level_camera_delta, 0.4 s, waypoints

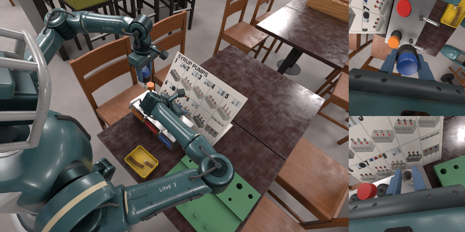R 81 639 476, 58 70 42, 58 0 -81, 24. L -82 546 576, 0 100 0, -59 0 -81, 44. Base. Camera 850, 6 82 57, 100 -7 0

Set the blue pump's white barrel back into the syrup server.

R500511500500500500491 L500500500500500500490 B500500500
